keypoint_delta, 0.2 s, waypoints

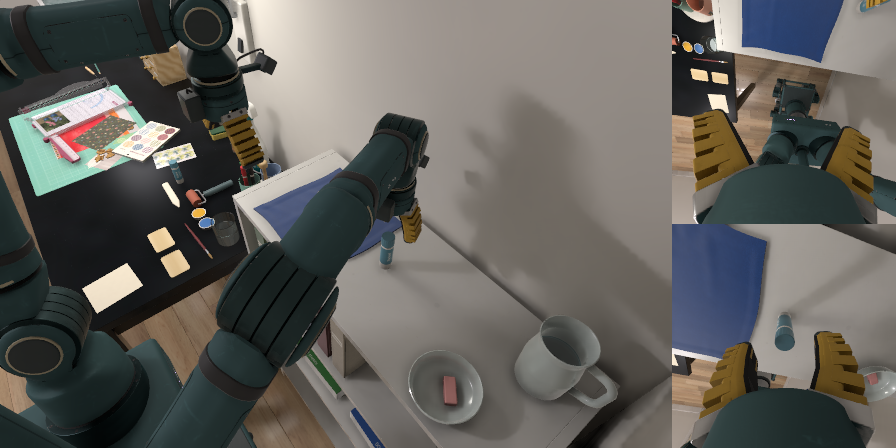R 90 574 515, 0 100 0, 88 0 -48, 59. L -169 397 533, 0 100 0, 60 0 -80, 87. Camera 689, -1 74 67, 100 2 0

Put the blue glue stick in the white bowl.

R500530499503500497495500501 L500500500503500496498500503
